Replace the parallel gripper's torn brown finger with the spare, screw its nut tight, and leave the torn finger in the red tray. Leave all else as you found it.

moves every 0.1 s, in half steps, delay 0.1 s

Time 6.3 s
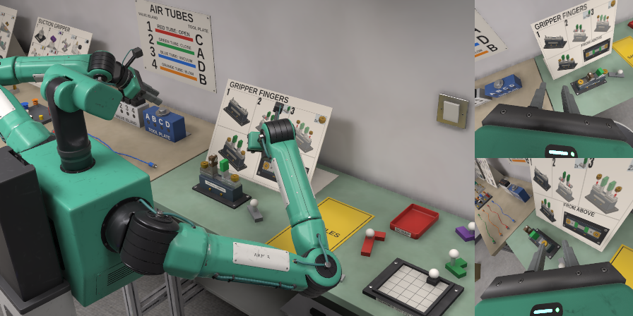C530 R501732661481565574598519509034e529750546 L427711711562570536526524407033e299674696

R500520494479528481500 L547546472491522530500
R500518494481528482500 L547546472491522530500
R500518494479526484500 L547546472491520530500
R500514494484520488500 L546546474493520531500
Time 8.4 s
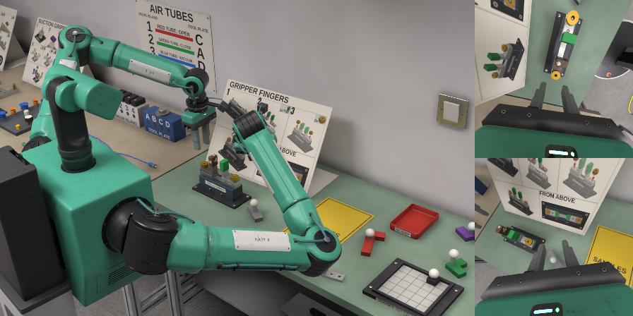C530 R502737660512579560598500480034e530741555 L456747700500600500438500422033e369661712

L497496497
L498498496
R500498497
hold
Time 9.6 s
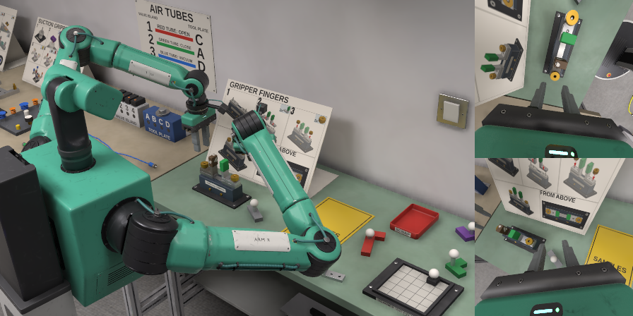C530 R501737660512579560598500480034e530741555 L456750699500600500438500422033e369661712

L504548493
L500538494500500500500
L500530497e512522508
L499528499
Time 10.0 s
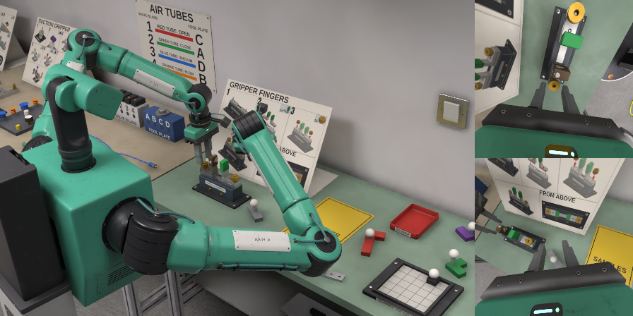C530 R501737660512579560598500480034e530741555 L457760698500600500438500422033e374664713

L499526499
L499516499
hold
hold
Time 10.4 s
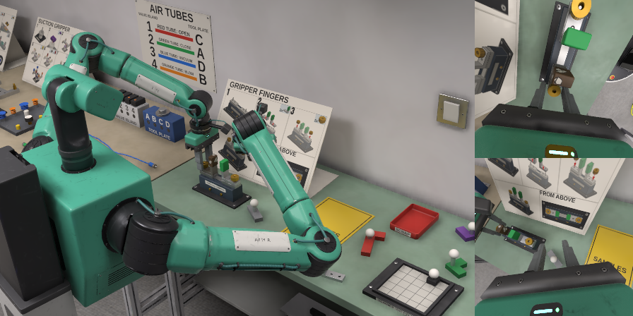C530 R501737660512579560598500480034e530741555 L457765698500600500438500422033e375667714

L500496497500500500468
hold
hold
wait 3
L500498500500454500500
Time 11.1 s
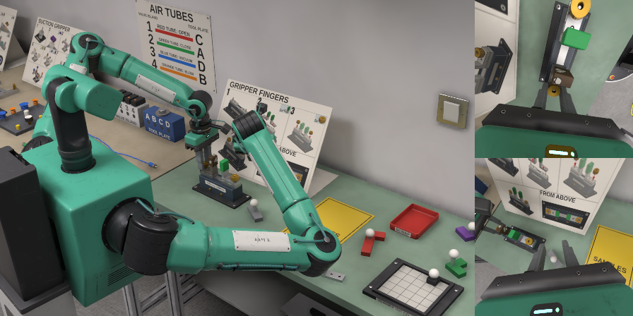C530 R501737660512579560598500480034e530742555 L457765698500600500438500422024e375667714

L501498499500408500500
L501498499500390500500e514478488
L501498499501388499500e506496497
L501498499501388499500e501502501
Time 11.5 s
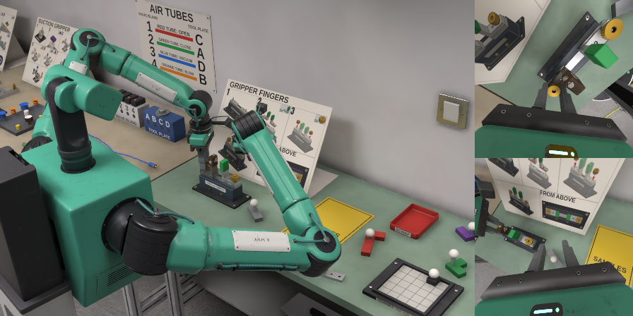C530 R501737660512579560598500480034e530741555 L457765698500600499496499400024e377664712

L501498499501388499500e504498498
L501498499501390499500e503504503
L501498499501390499500
L501498499501388499500e501504501
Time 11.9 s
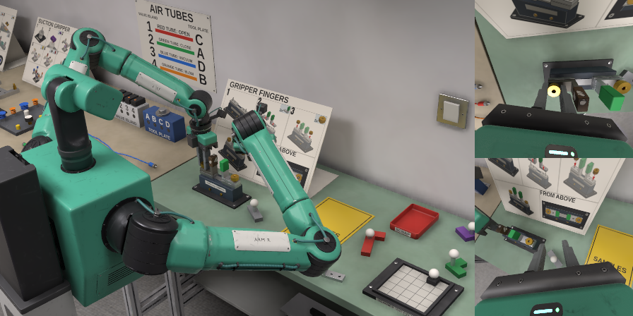C530 R501737660512579560598500480034e530741555 L457765698500600499563500423024e377664712

R500498497 L501498499501388499500e501506501
L501498499500388500500e503506503
L501498499501388499500e503504503
L501498499501388499500
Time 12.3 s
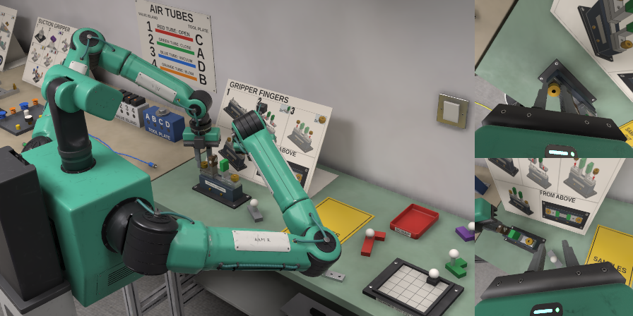C530 R501737660512579560598500480034e530741555 L457765698500600499600500494024e377664712

L501498499500388500500e503500500
L501498499501390499500e501504501
L501498499500396497510
L501498499500434497506
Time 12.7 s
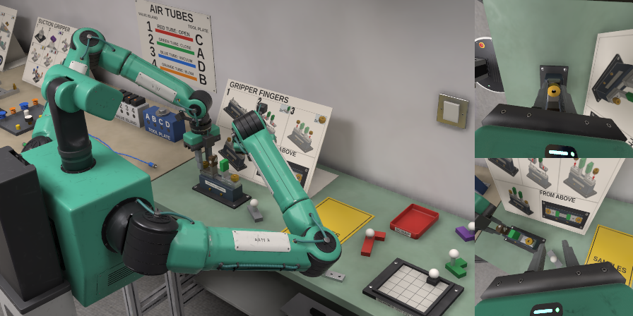C530 R501737660512579560598500480034e530741555 L457765698500600500572500570024e377663711

L499498499500476500500
hold
L499498499500508500500
L499498499500548500500e498518511
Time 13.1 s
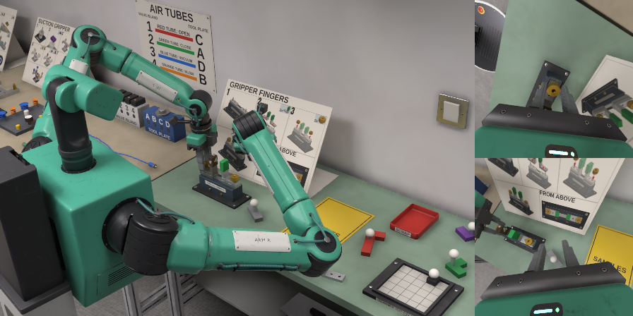C530 R501737660512579560598500480034e530741555 L457765698500600499548500588030e378661710

L500498497500588500500
L499498499500606500500e492532517
L499498499501610499500
L497498497501612499500e495528514
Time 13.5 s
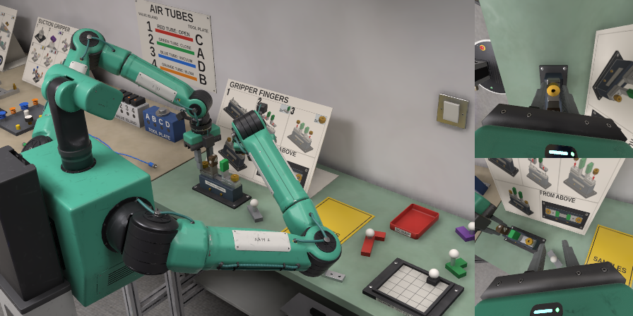C530 R501737660512579560598500480034e530741555 L457765698500600499586500550030e376665713

L498498496501612501500
L500500497501610501500e499528513
L500500497500610500500
L499498499500610500500
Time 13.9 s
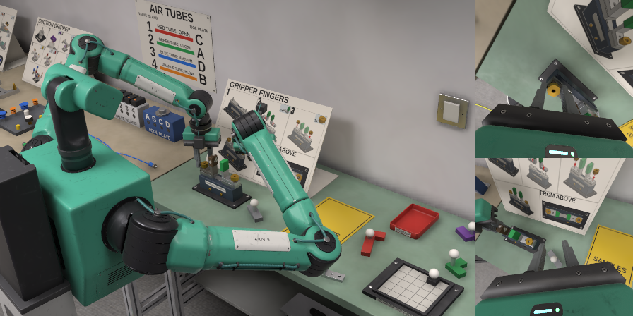C530 R501737660512579560598500480034e530741555 L457765698500600500595500470030e374670715

L499498499500610500500e498522509
L499498499500610500500
L499498499500610500500
L500496497500610500500e507496498
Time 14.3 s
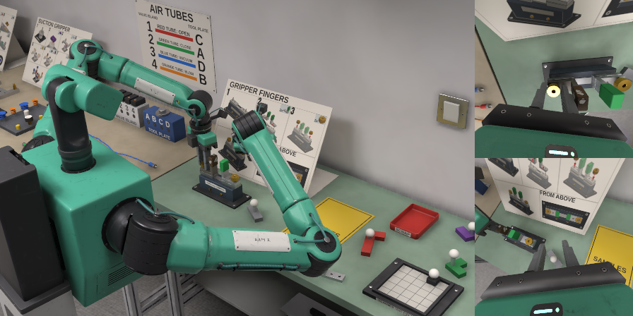C530 R501737660512579560598500480034e530741555 L457765698500600499543500410030e373674717

L500498497500610500500
L500498497500612500500
L499500499500612500500e504500498
L499498499500610500500
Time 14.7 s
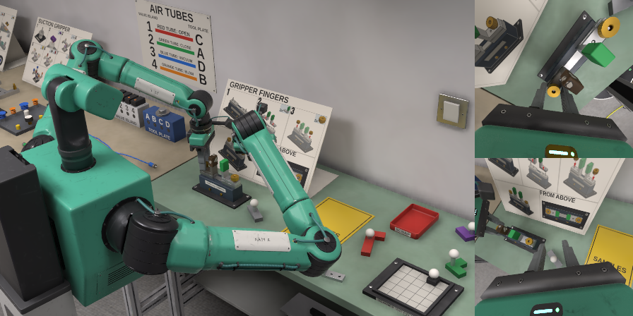C530 R501737660512579560598500480034e530741555 L457765698500600499462499408030e373674717

L500496497500610500500
L498498496500610500500
L499498499500610500500e504496498
L499498499500610500500
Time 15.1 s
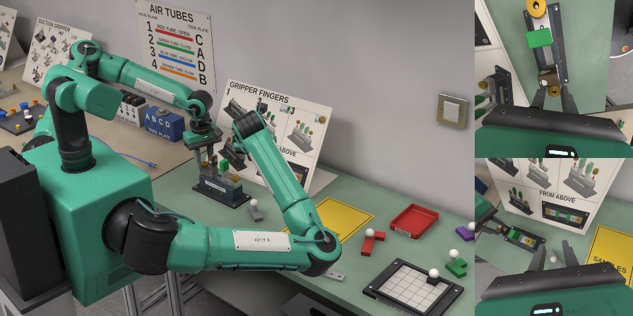C530 R501737660512579560598500480034e530741555 L457765698500600500406500465030e373675717

L499498499500610500500
L499500499501610501500e506502500
L500498500501612501500e508494497
L500496497500612500500
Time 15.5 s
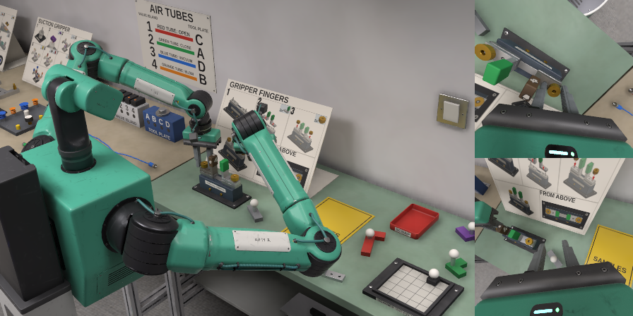C530 R501737660512579560598500480034e530741555 L457765698500600500411500545030e373674717

L500498497500610500500
L499500499500610500500
L499498499500602500500e499520507
L499498499500564500500
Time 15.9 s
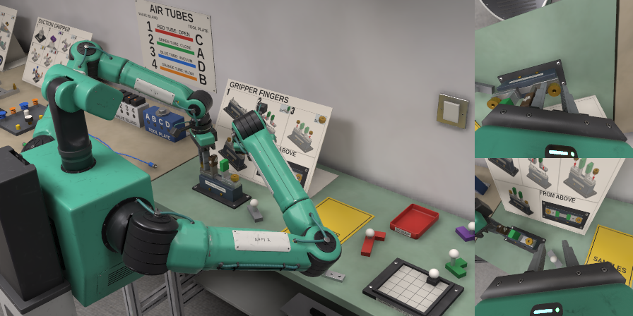C530 R501737660512579560598500480034e530741555 L457765698500600500474500596030e373675717

L500498497500524500500
hold
L498498496500500500470
hold
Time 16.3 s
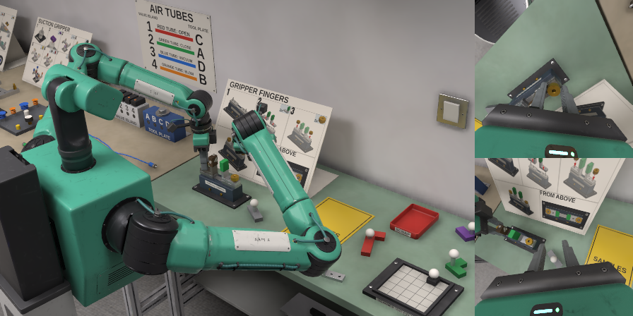C530 R501737660512579560598500480034e530741555 L457765698500600499503501600030e372677718

L499498499
hold
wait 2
L499498499500454500500
L499498499500408500500e511488494
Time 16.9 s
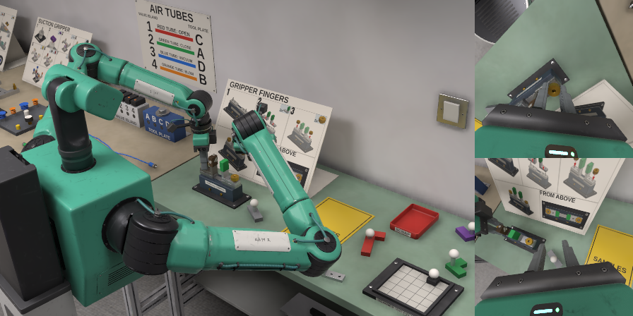C530 R501737660512579560598500480034e530741555 L457765698500600499502501600023e372677718

L499498499500390500500
L500498497500390500500e511488494
L500498497500390500500
L500498497500390500500e510486492
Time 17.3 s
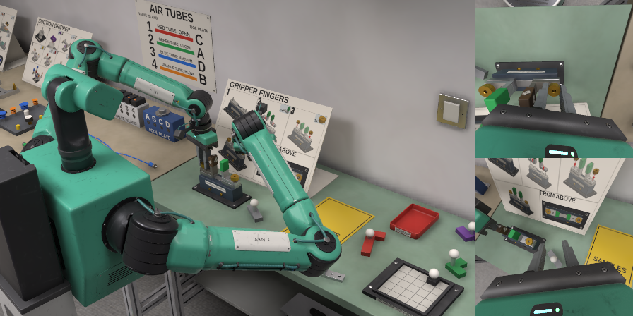C530 R501737660512579560598500480034e530741555 L457765698500600500434500575023e373673717

L500498497500390500500
L500498497500390500500
L500498497500390500500e511482491
L500498497500390500500
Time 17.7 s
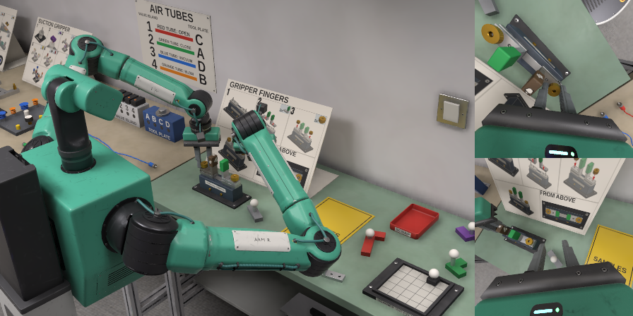C530 R501737660512579560598500480034e530741556 L457765698500600500400500503023e375669715

L500498497500390500500e512482490
L500498497500390500500
L500498497500390500500
L500498497500390500500e507498498
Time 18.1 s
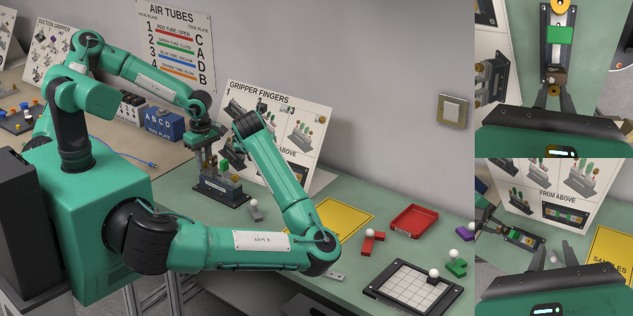C530 R501737660512579560598500480034e530741555 L457765698500600499430499428023e376664712

L501498499500390500500e503506503
L501498499501390499500e503506503
L501498499501390499500e503506503
L501498499501390499500e501502501
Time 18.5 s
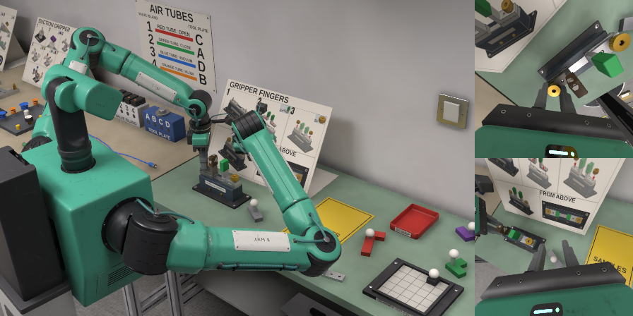C530 R501737660512579560598500480034e530741555 L457765698500600499505499400023e377663711

L501498499501390499500e503506503
L501498499501390499500
L500498500501390499500e503506503
L500498500501390499500e500508503
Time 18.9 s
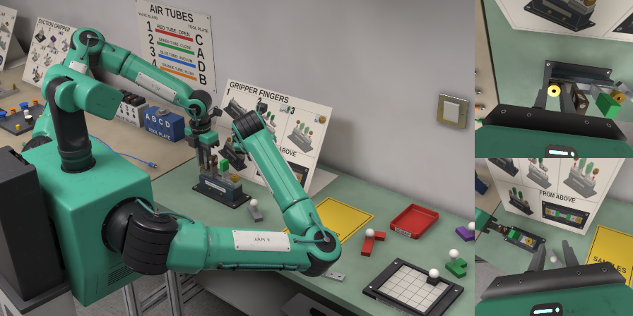C530 R501737660512579560598500480034e530741555 L457765698500600499577500436023e377662711

L500498500500390500500e503506503
L500498500500390500500e503504503
L500498500501392499500
L500498500501390499500e503502500
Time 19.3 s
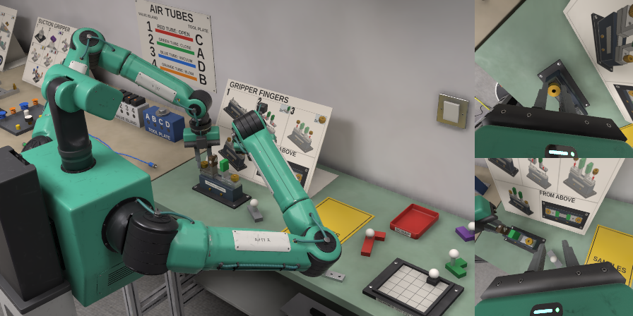C530 R501737660512579560598500480034e530741555 L457765697500600499599500513023e377663712

L500498500501390499500e500506503
L499498501500398500510
L499498501500436500507
L499498499501476499500
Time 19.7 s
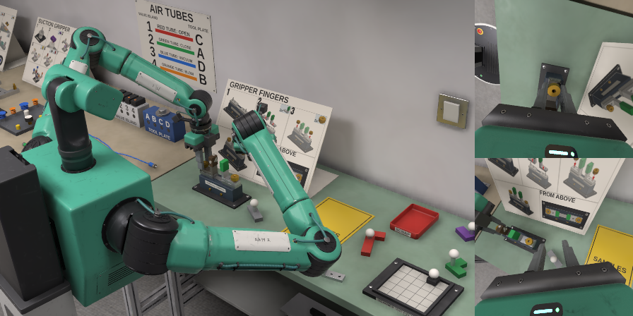C530 R501737660512579560598500480034e530741555 L457765698500600500560501580033e378662711

hold
L499496499500508500500
L499498499500548500500e498520511
L500498497500588500500
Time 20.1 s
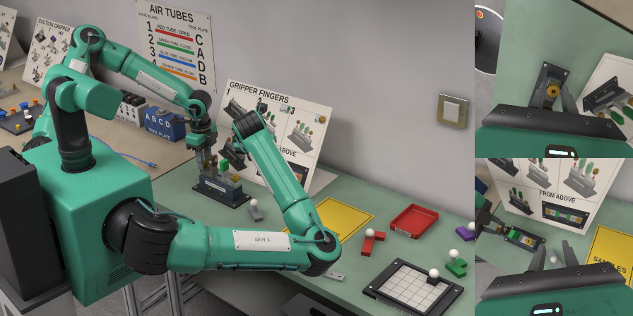C530 R501737660512579560598500480034e530741555 L457764698500600500553500585030e378661710

L498498496500606500500e492532517
L499498499500610500500
L499500499500610500500e495530514
L499498499500610500500
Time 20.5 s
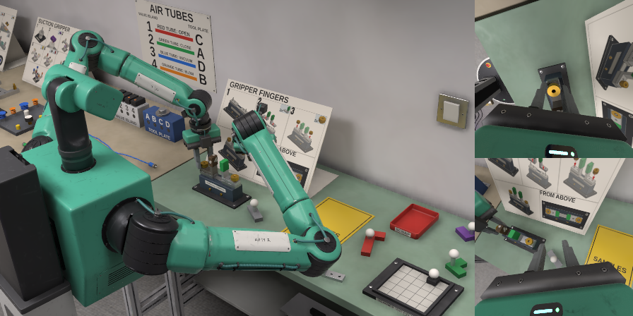C530 R501737660512579560598500480034e530741555 L457764698500600499596500528030e375666713

L498498496500610500500e496526513
L500498497500612500500
L499498499500612500500e499524510
L499498499500610500500
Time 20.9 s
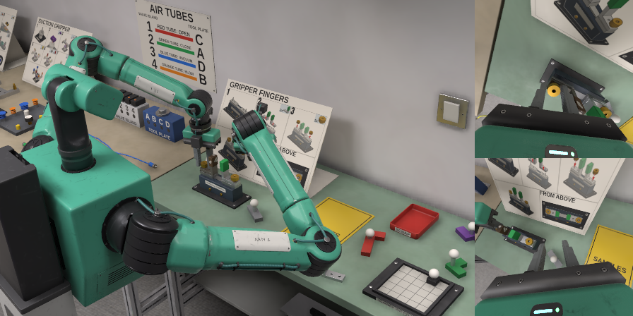C530 R501737660512579560598500480034e530741555 L457764698500600499585500448030e374671716

L500498497501610499500e498524509
L500498497501610499500e503508503
L497500497500610500500
L499498499500610500500
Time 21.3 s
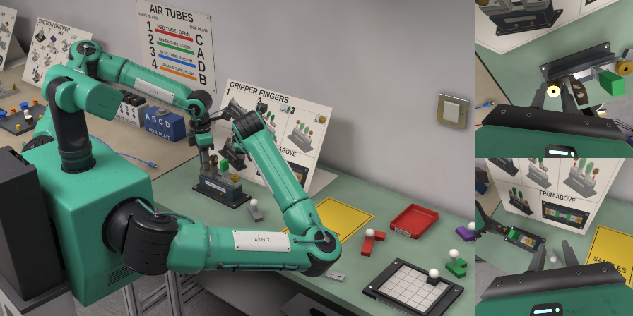C530 R501737660512579560598500480034e530741555 L457765698500600499519499402030e373674717

L499498499500610500500
L499498499500610500500e510492495
L500498497500612500500
L500496497500610500500
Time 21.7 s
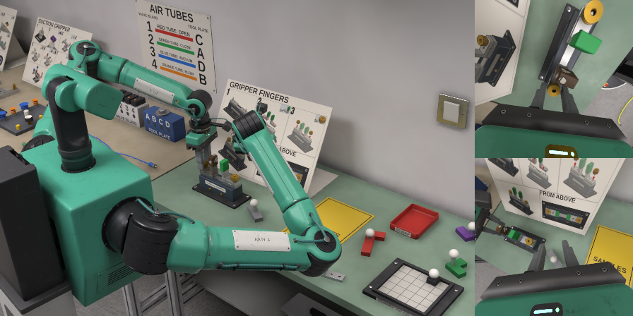C530 R501737660512579560598500480034e530741555 L457765698500600499441499419030e373674717

L499498499500610500500
L499498499500610500500e506496497
L499498499501610501500
L500498497501610501500
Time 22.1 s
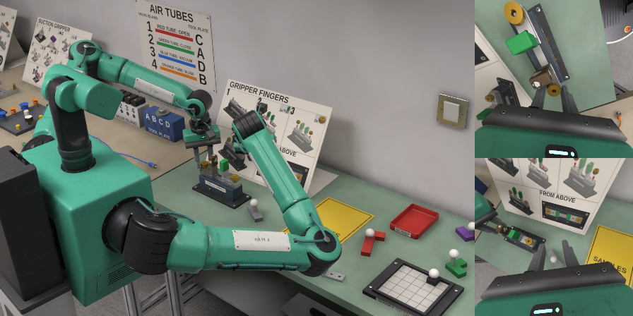C530 R501737660512579560598500480034e530741555 L457765698500600499401500489030e373674717

L500500497500612500500e504504501
L499498499500612500500e504496498
L499496499500610500500
L500498497500610500500
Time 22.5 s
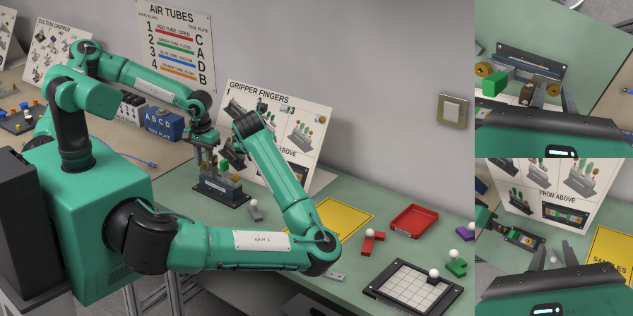C530 R501737660512579560598500480034e530741555 L457764698500600500425500566030e373674717

L500500497500610500500
L499498499500602500500e499520507
L499498499500564500500
L499498499500524500500
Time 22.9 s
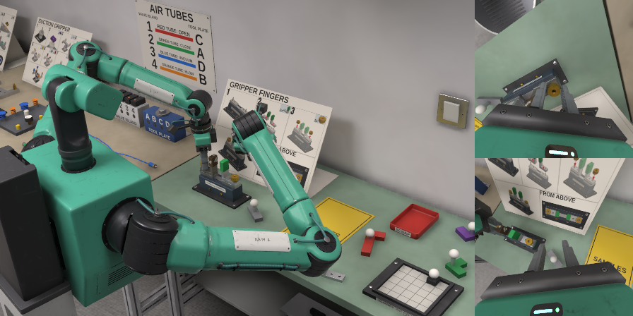C530 R501737660512579560598500480034e530741555 L457764698500600500495500600030e372676718

hold
L500498497500500500470
hold
hold
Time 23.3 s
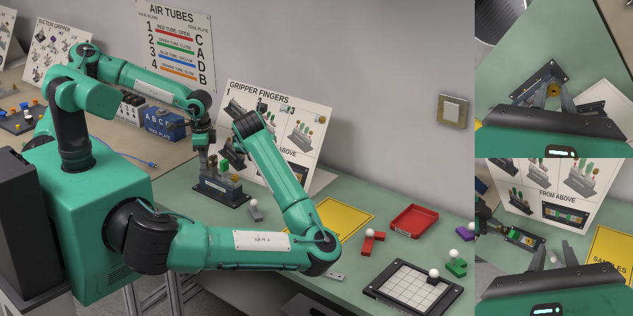C530 R501737660512579560598500480034e530741555 L457764698500600499506501600024e372677718

hold
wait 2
L499498499500454500500
L499498499501408501500e511488494
L499498499501390501500
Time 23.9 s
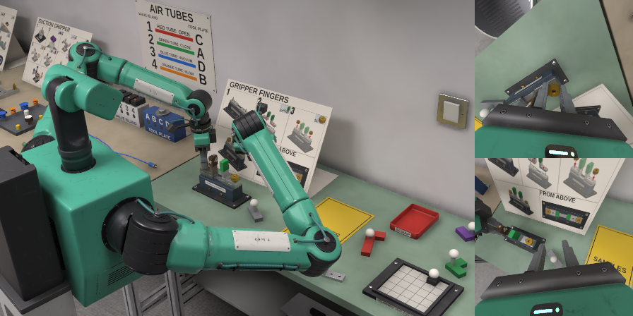C530 R501737660512579560598500480034e530741555 L457764698500600499483501599023e372676718

L499498499501388499500e510486492
L499498499501388499500
L499498499500390500500e512484492
L499498499500390500500
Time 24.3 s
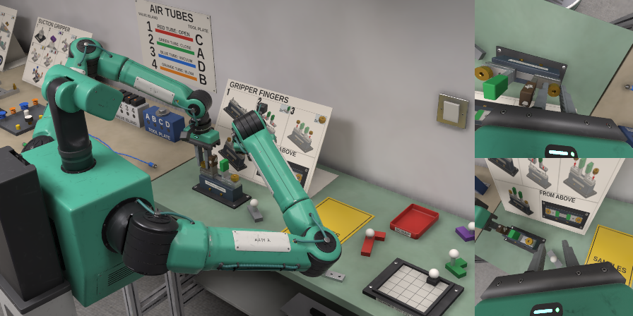C530 R501737660512579560598500480034e530741555 L457764698500600500416500554023e373672716

L499498499500388500500e511484491
L499498499500388500500
L499498499500390500500
L499498499500390500500e514480488
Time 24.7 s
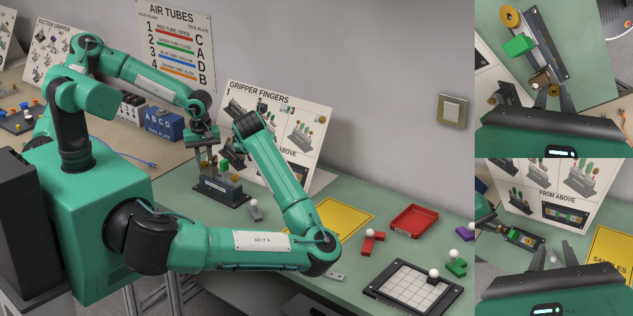C530 R501737660512579560598500480034e530741555 L457764698500600500403500474023e375668714

L499498499500390500500
L499498499500390500500e511486491
L499498499500388500500e504502501
L499498499500388500500
